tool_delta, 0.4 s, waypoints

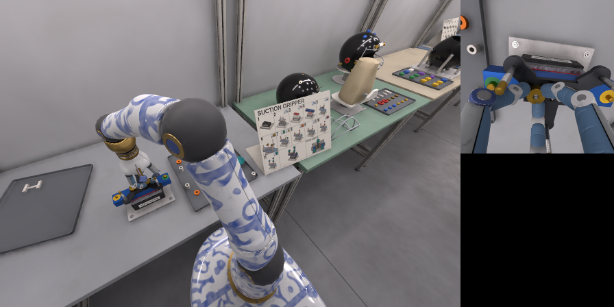R -313 537 362, 0 100 0, -99 0 -13, 16, tips 0 -19 146, 12 7 146, -12 8 147. Base. Head -30 47. Camera 657, 0 73 68, 100 0 0

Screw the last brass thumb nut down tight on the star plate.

R500499501501500462514t500498501i507505501m492503500 B500500500
